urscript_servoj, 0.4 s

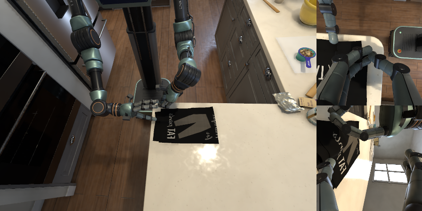R joints 48 -15 21 76 -74 -111, 594 158 1022, -2 99 -14, -3 14 99, 126, tips 0 -75 145, 12 74 147, -12 74 147. L joints 19 9 92 39 -106 10, 519 184 966, 4 -47 -88, -100 -2 -3, 0, tips 0 6 145, 12 -3 146, -12 -3 146. Torso joints 829. Camera 859 242 1586, -47 -11 -88, -6 99 -9
servoj([0.8318, -0.2632, 0.3678, 1.3322, -1.2926, -1.9302]) # right
rq_move(0) # right
set_thumb([0.000, -0.075, 0.145]) # right
set_index([0.012, 0.074, 0.147]) # right
set_middle([-0.012, 0.074, 0.147]) # right
servoj([0.3332, 0.1648, 1.6026, 0.6770, -1.8497, 0.1784]) # left
rq_move(255) # left
set_thumb([0.000, 0.006, 0.145]) # left
set_index([0.012, -0.003, 0.146]) # left
set_middle([-0.012, -0.003, 0.146]) # left
set_torso([0.829])

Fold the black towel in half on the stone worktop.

servoj([0.8180, -0.2684, 0.3760, 1.3383, -1.2821, -1.9390]) # right
set_thumb([0.000, -0.076, 0.145]) # right
servoj([0.3337, 0.1650, 1.6044, 0.6776, -1.8518, 0.1801]) # left
set_thumb([0.000, 0.000, 0.142]) # left
set_index([0.012, 0.002, 0.144]) # left
set_middle([-0.012, 0.002, 0.145]) # left
set_torso([0.828])
